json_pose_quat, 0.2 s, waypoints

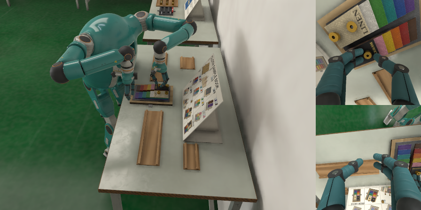R 434 -246 998, 0 1 -100, -57 82 0, 23, tips 0 -21 145, 12 19 146, -12 20 147. L 403 22 916, 0 0 -100, -99 -15 0, 23, tips 0 21 145, 12 -19 146, -12 -19 147. Base. Camera 1231 -956 1813, -50 58 -64, 75 66 1
{"right": {"position": [0.434, -0.246, 0.998], "rotation": [0.003, -0.299, 0.954, 0.003], "gripper": 0.023, "thumb": [0.000, -0.021, 0.145], "index": [0.012, 0.019, 0.146], "middle": [-0.012, 0.020, 0.147]}, "left": {"position": [0.403, 0.022, 0.916], "rotation": [0.001, 0.757, -0.654, 0.000], "gripper": 0.023, "thumb": [0.000, 0.021, 0.145], "index": [0.012, -0.019, 0.146], "middle": [-0.012, -0.019, 0.147]}, "base": [0.000, 0.000, 0.000]}

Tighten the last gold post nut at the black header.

{"right": {"position": [0.433, -0.246, 0.997], "gripper": 0.024, "index": [0.012, 0.020, 0.146]}, "left": {"position": [0.402, 0.021, 0.916], "rotation": [0.001, 0.880, -0.474, 0.000], "thumb": [0.000, 0.020, 0.145]}}
